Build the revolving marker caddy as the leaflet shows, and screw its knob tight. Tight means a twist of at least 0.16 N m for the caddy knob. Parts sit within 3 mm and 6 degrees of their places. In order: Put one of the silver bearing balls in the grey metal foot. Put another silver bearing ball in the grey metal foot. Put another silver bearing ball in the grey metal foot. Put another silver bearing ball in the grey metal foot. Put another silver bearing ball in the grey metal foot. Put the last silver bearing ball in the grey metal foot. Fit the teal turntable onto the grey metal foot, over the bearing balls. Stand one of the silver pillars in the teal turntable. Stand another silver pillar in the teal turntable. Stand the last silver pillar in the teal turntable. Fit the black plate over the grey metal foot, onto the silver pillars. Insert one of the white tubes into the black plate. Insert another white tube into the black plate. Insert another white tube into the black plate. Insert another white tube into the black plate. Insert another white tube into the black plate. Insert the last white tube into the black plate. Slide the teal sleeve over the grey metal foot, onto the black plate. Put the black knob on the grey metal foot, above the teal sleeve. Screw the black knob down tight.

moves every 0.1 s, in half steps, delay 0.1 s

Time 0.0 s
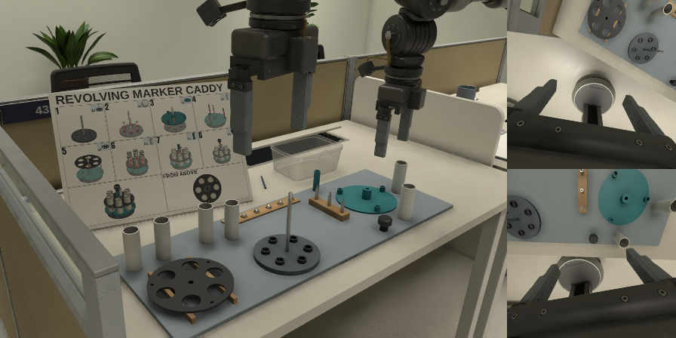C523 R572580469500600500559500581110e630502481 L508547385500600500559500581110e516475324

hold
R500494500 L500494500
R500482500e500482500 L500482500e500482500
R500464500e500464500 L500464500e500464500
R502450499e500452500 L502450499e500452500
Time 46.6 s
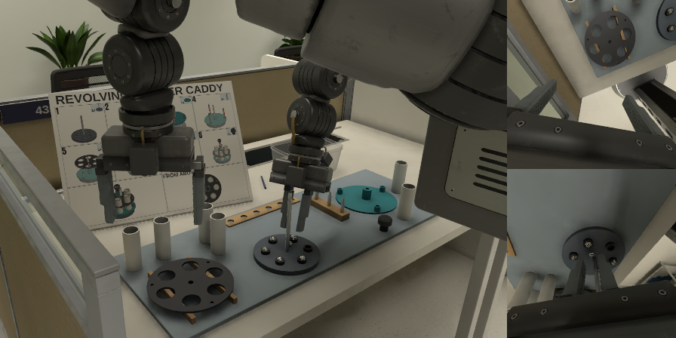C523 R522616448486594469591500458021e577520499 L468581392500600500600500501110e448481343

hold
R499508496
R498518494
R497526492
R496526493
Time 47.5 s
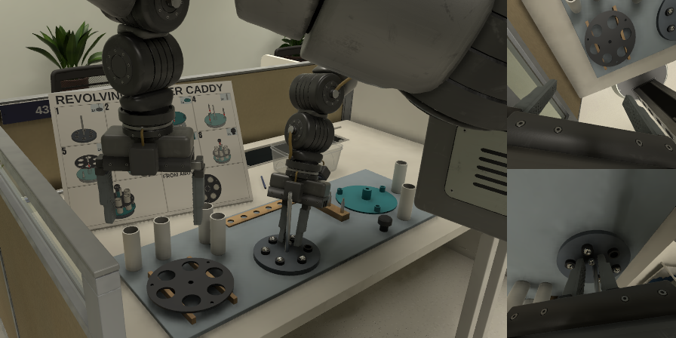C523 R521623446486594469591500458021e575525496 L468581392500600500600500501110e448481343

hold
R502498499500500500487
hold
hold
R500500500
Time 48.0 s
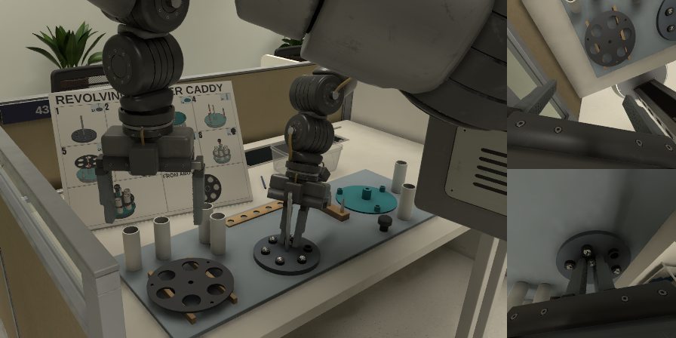C523 R521623446486594469591500458011e575526496 L468581392500600500600500501110e448481343

R500498500500500500497
R500486500500500500497
R502472499502502499497
R504474499504514495500
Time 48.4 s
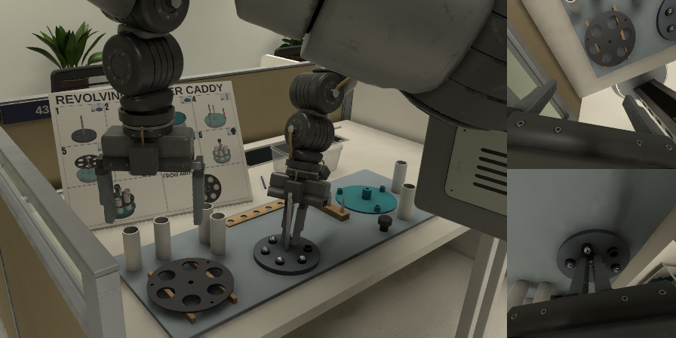C523 R521622446486594469591500458010e575525496 L468581392500600500600500501110e448481343

R509484496509526492500
R512494497509532489500
R511498495511532488500
R512500497511534488500
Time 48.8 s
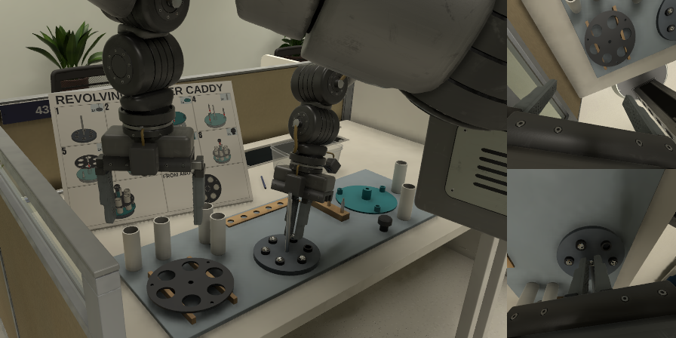C523 R523619445487597478580497440010e573522496 L468581392500600500600500501110e448481343

R514500496511534488500
R515500497511534488500
R516502495511534488500
R514502496511534488500
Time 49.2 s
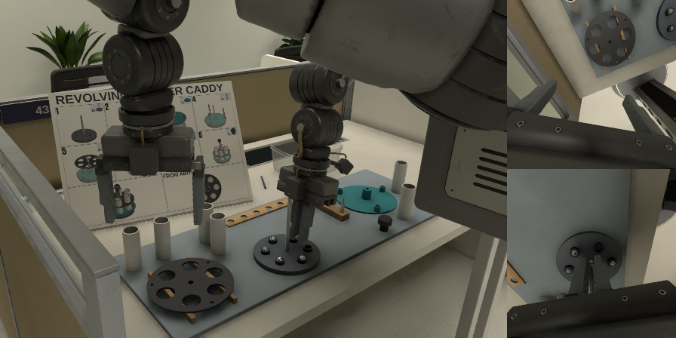C523 R526619445490599487565496424010e570522493 L468581392500600500600500501110e448481343

R514504496511534488500
R514506496511534488500
R516510495511532488500
R512516497509526492500
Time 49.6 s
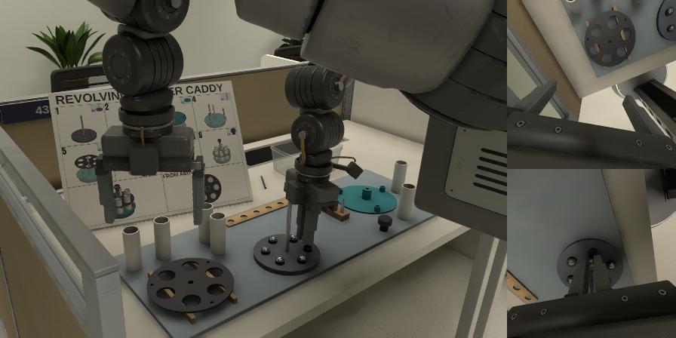C523 R529620444497600496545498411010e566523489 L468581392500600500600500501110e448481343

R509520499507516496500
R504516499503508498500
hold
hold
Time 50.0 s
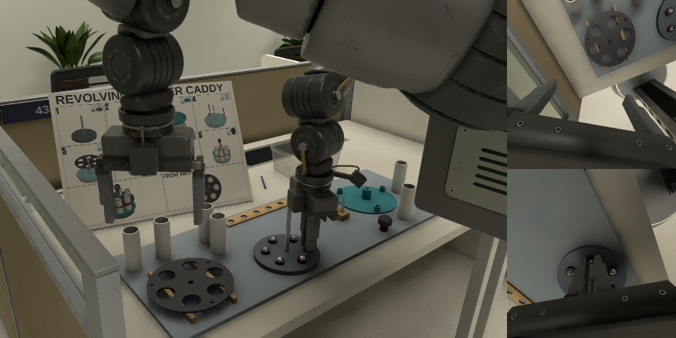C523 R530623443500600500535500406010e563525486 L468581392500600500600500501110e448481343

hold
R500502500500500500508
hold
hold
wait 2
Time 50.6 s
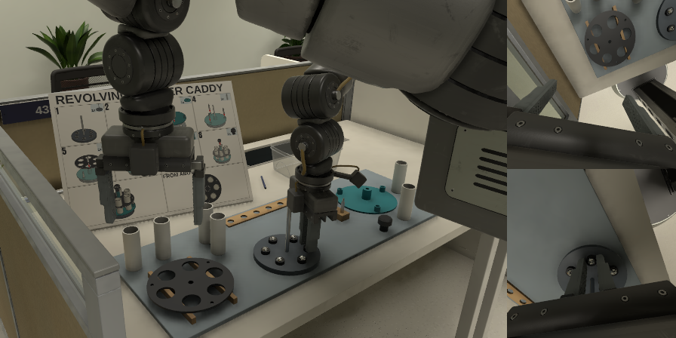C523 R530623443500600500535500406018e563525486 L468581392500600500600500501110e448481343

hold
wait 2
R500492500
R501478502
R510460515499502503500
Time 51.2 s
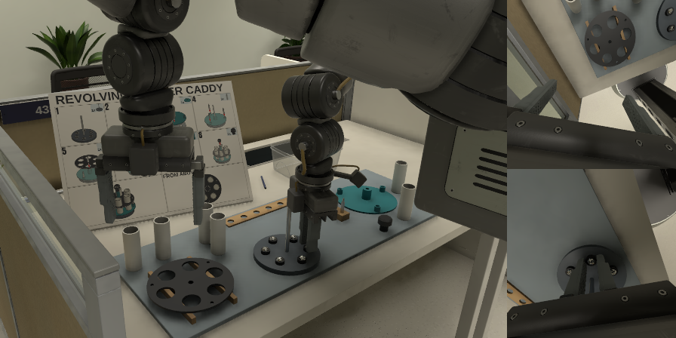C523 R530622443500600500535500406018e563525486 L468581392500600500600500501110e448481343

R527446537498508508500
R541446559497512514503e575456570
R552456576497514517500e600464580
R557472582498516518507e614478576
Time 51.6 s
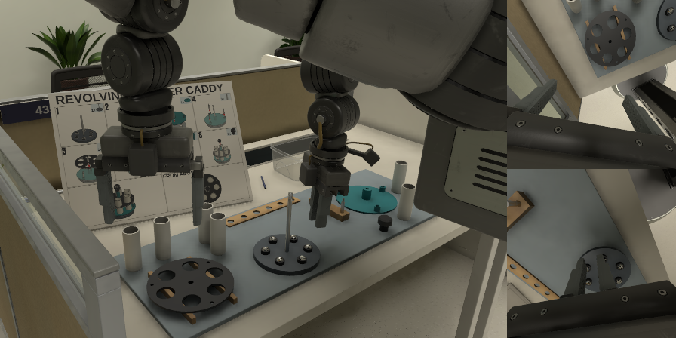C523 R536612452493600499529502404021e571518494 L468581392500600500600500501110e448481343

R558486589496518519500
R560494587496518519504
R560498587497518521500
R561498589497518521505
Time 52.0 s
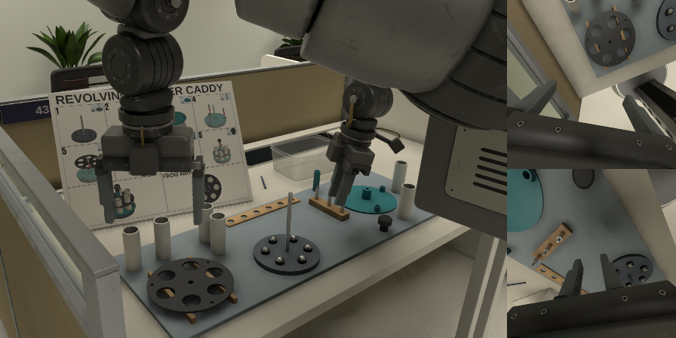C523 R548609470479598499517502401029e597516509 L468581392500600500600500501110e448481343

R560500587499518520500
R558502589499518520503e654506509
R558504589497518521500e650504495
R557512587496518519500
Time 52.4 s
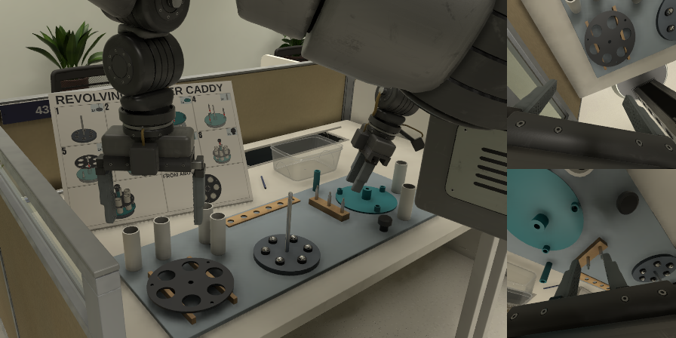C523 R560609488465594501504502400037e629518514 L468581392500600500600500501110e448481343

R556526581498516518500
R544532567498512516500
R529528543499508510500
R514518522500504507505
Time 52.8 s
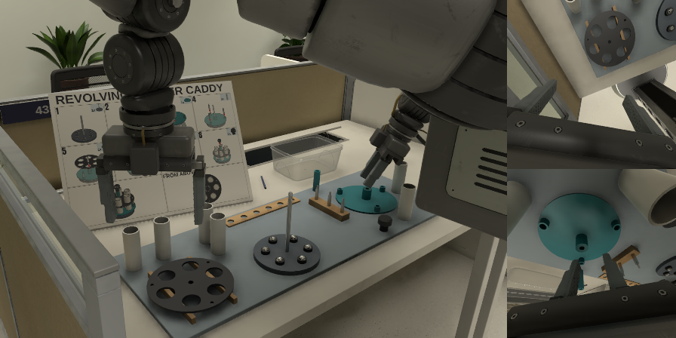C523 R570614503455589503494500400037e653520511 L469581392500600500600500501110e448481343

hold
R501502502
hold
R500500500500500500497
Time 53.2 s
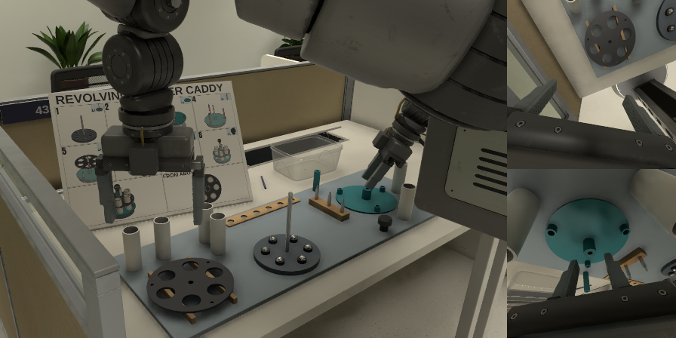C523 R571616505453588504493500400042e657522510 L468581392500600500600500501110e448481343

hold
hold
R499508498
R499518498
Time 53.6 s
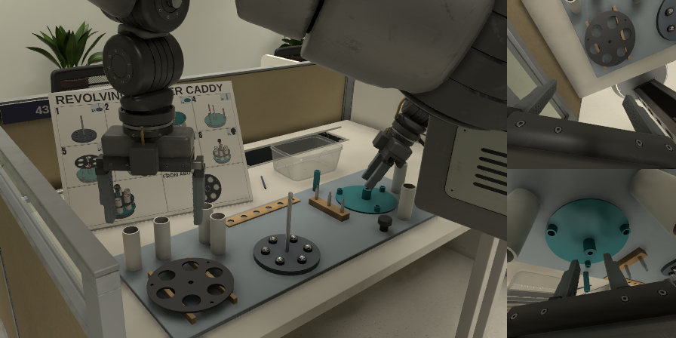C523 R571616505453588504493500400039e657522510 L468581392500600500600500501110e448481343

R500528500
R501532502
R500530500
R499522498
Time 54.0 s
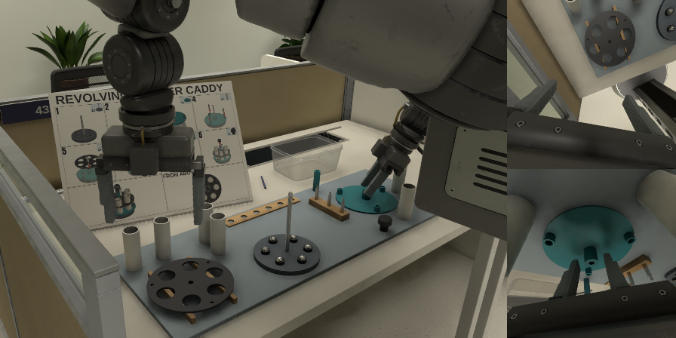C523 R571622505453588504493500400039e655524510 L468581392500600500600500501110e448481343

R500512500500502500500
R502504499
hold
R500500500500500500472
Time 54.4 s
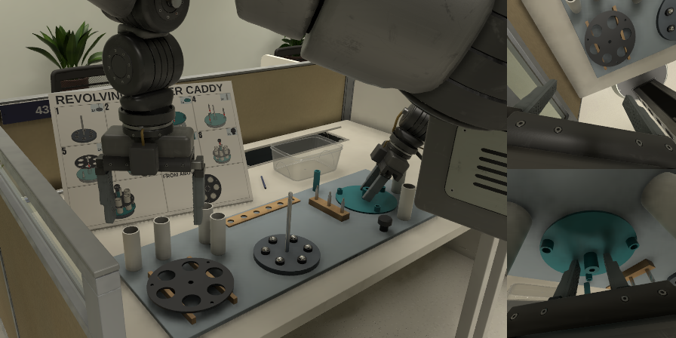C523 R571624505453588504492500400039e654526510 L468581392500600500600500501110e448481343

R500500500
hold
hold
hold
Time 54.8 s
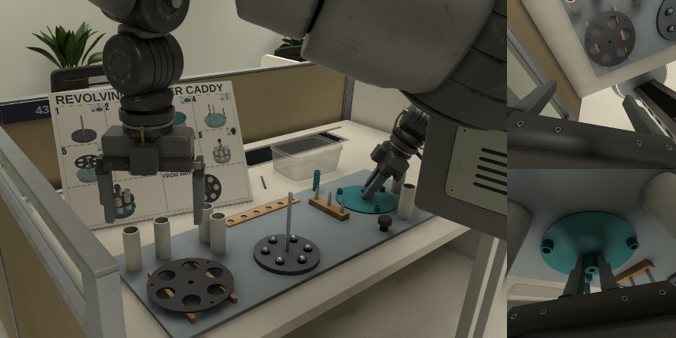C523 R571624505453588504492500400021e654526510 L468581392500600500600500501110e448481343

hold
R500498500
R500484500
R498464497
R486436485500508500500
R474416472500514500500e488460510
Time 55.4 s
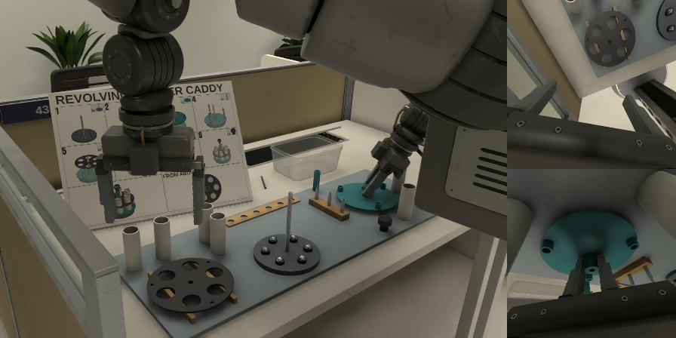C523 R571621505453588504492500400021e655525510 L468581392500600500600500501110e448481343

R469404463500518500500
R464400459500520500500
R460402457499522498500
R456410452499524498500
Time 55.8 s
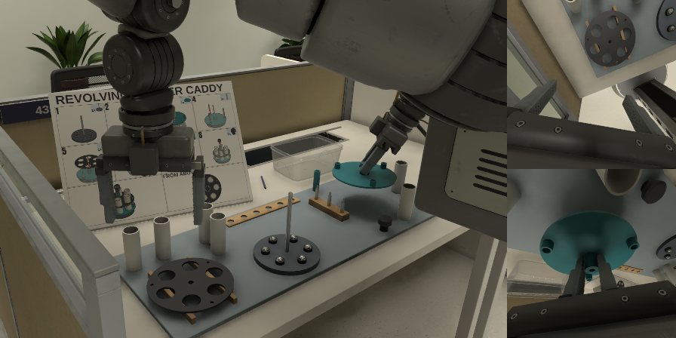C523 R565602498454588509480500402021e652516512 L468581392500600500600500501110e448481343

R447428441499528498500
R439446430502534499500e317434506
R433470424502538499500e277434484
R432486422502540499500e260434452
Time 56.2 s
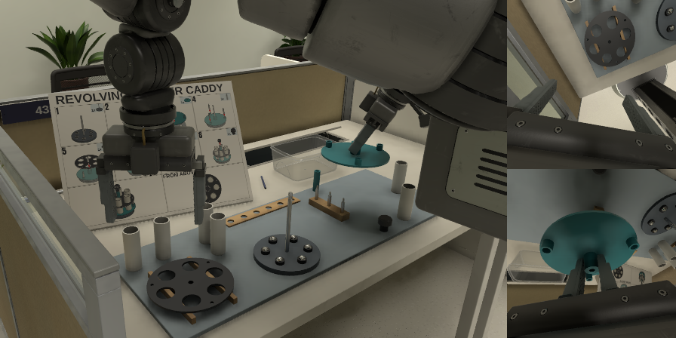C523 R555587486457588517461499408021e627506515 L469581392500600500600500501110e448481343

R432496418500540500500e254422410
R432498418502540499500e267408375
R436498420502540499500e301424353
R436498420502540499500e342440350
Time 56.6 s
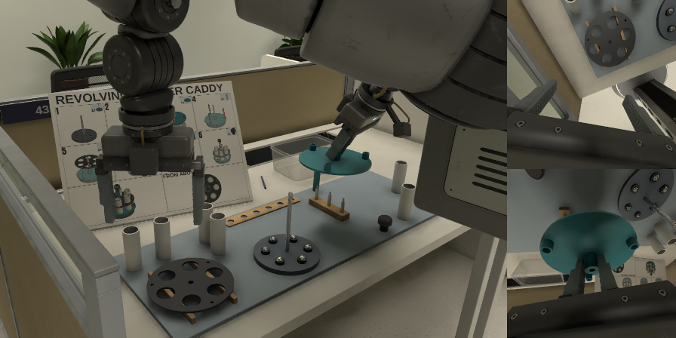C523 R540586469464588530435500424021e570487491 L468581392500600500600500501110e448481343

R436498420500540500500e377462356
R436500420500540500500e405482371
R439500423498538501500e430498390
R443500425498534501500
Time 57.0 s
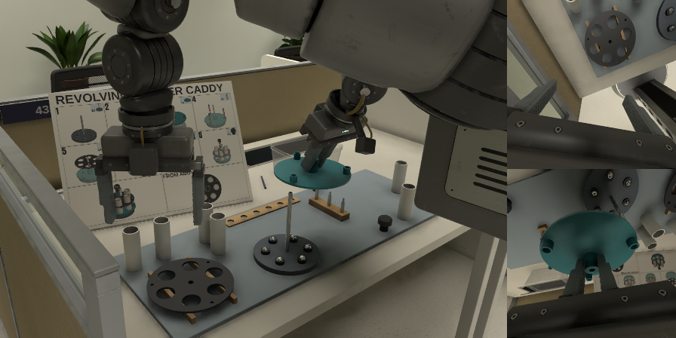C523 R528586455473588539418500442021e553482470 L468581392500600500600500501110e448481343

R460508447500524500500
R477516469500514500500
R492514491
hold
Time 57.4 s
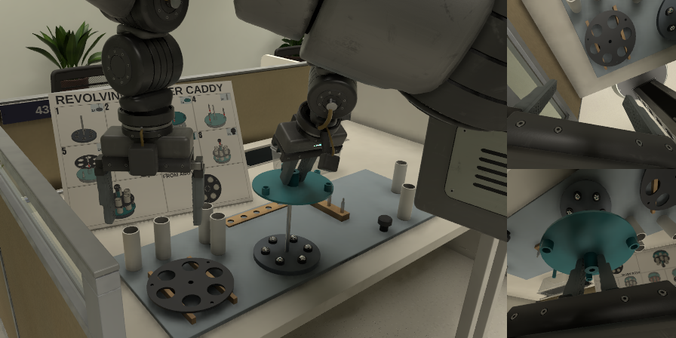C523 R520587443481588543409501458021e544485455 L468581392500600500600500501110e448481343

hold
hold
hold
R500504500500502500500
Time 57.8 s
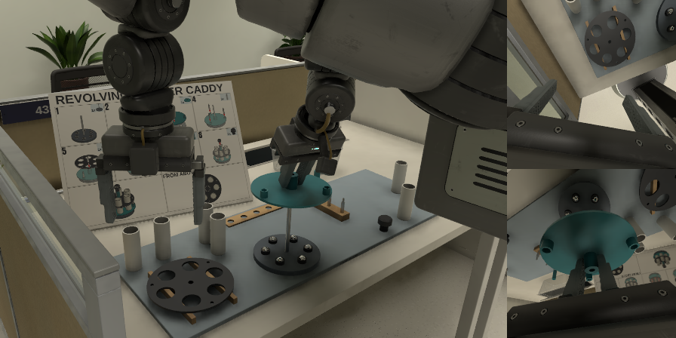C523 R519588443481588543409500459021e544486455 L468581392500600500600500501110e448481343

R498508501
R500512500
R500512500
R502512499
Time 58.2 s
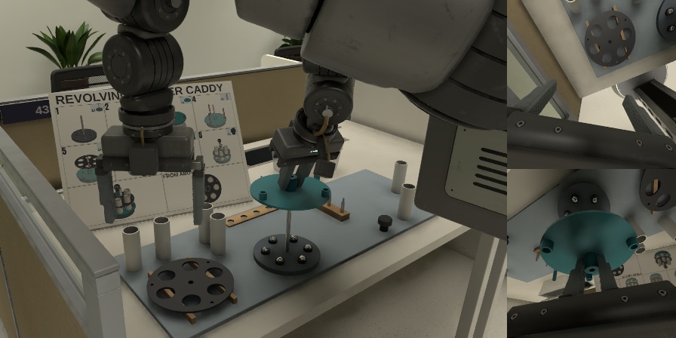C523 R519590443481588543409500460021e543487455 L468581392500600500600500501110e448481343

R500510500
R500510500
R500510500
R502510499
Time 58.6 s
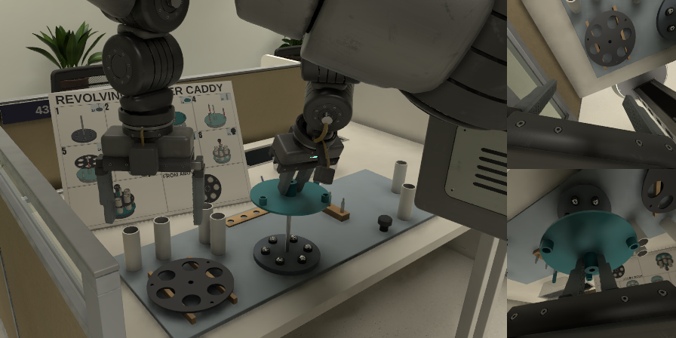C523 R519592443481588543409500460021e543489455 L468581392500600500600500501110e448481343

R502508499
hold
hold
hold
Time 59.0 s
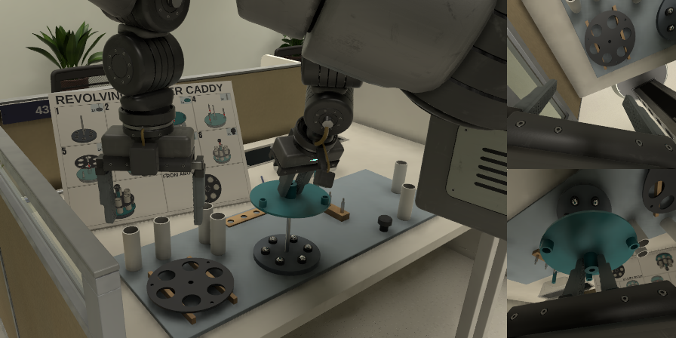C523 R519593443481588544409500460021e542490454 L468581392500600500600500501110e448481343

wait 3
R500506500
hold
R501504502
R503504501
hold
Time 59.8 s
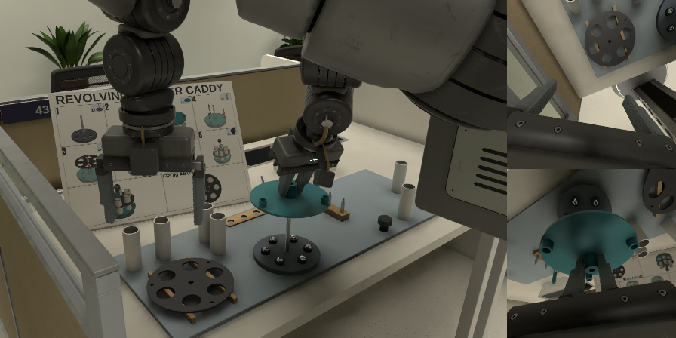C523 R519593443481588543409500460021e542490455 L468581392500600500600500501110e448481343

R504506499
R503506498
R502504496
hold
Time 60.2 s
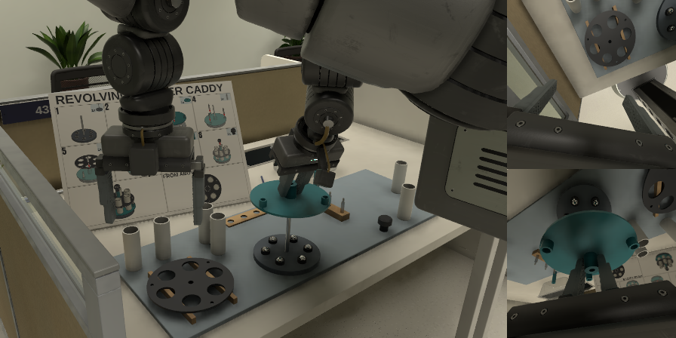C523 R519593443480588543409500459021e542490454 L468581392500600500600500501110e448481343

R501506497
R499506496
R498504497
hold
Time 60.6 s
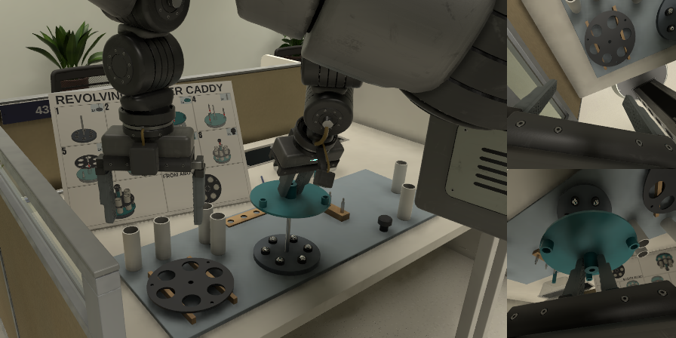C523 R519593443481588544409500460021e542490454 L468581392500600500600500501110e448481343

R496506498
R496506501498500501500
R496504501
R497504502
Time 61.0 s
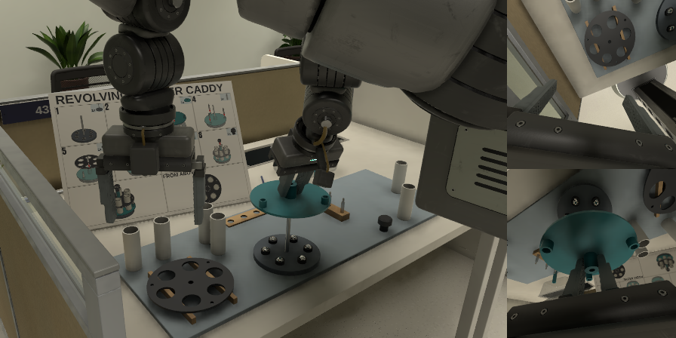C523 R519593443481588544408501460021e542490454 L469581392500600500600500501110e448481343

hold
R498506504
R501504504
hold
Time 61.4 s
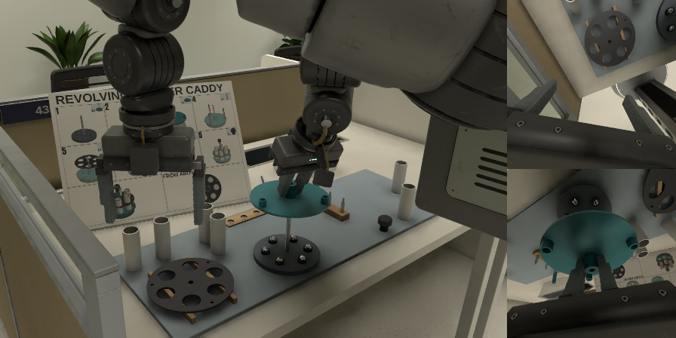C523 R519593443481588543408500460021e542490455 L469581392500600500600500501110e448481343

R502506503
hold
R501500502
R501502502500500500500
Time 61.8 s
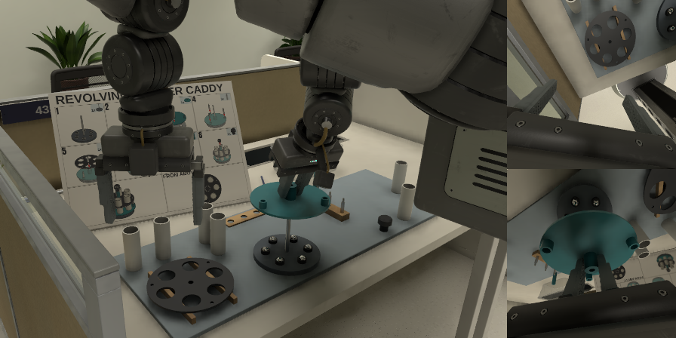C523 R519594443481588543409500460021e542491455 L468581392500600500600500501110e448481343

R500504500497500499500
R500508500
R502512499497500499500
R502512499497500499500
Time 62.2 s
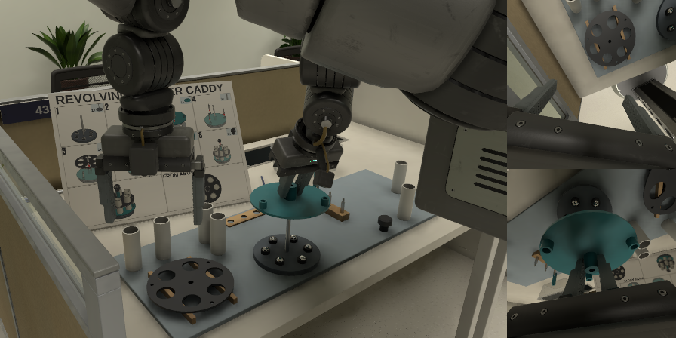C523 R519594443481589542409499460021e543491456 L468581392500600500600500501110e448481343

R502514499
R499510503497500499500
R500504500
R502504499497500499500
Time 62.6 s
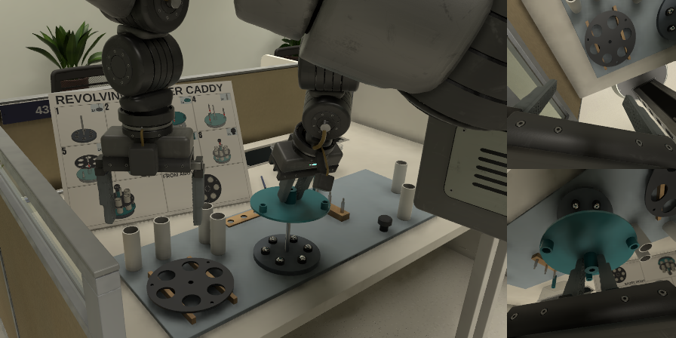C523 R519596443481590540409499460021e543492457 L468581392500600500600500501110e448481343

R500508500497500499500
R500512500
R500512500497500499500
R502512499
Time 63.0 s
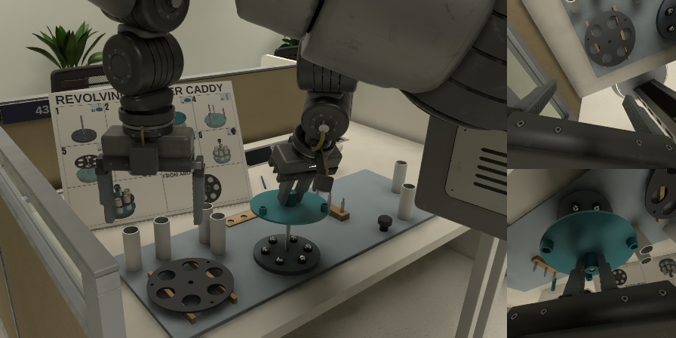C523 R519598443481590539409499460021e543494458 L468581392500600500600500501110e448481343

R502512499498500501500
R500514500497500499500
R499512498
R501512497497500499500
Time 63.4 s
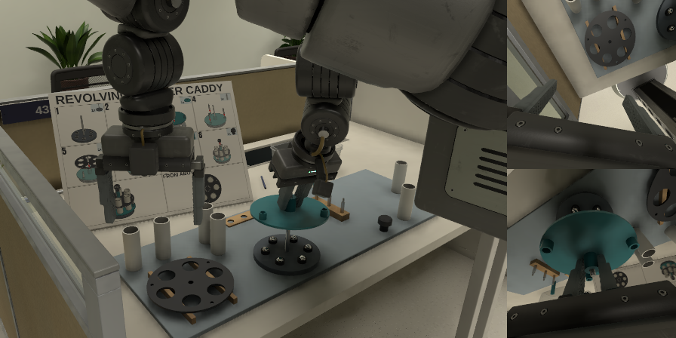C523 R519600443482591538408499460021e543496459 L468581392500600500600500501110e448481343

R501512497
R502508499
R500506500
R500508500
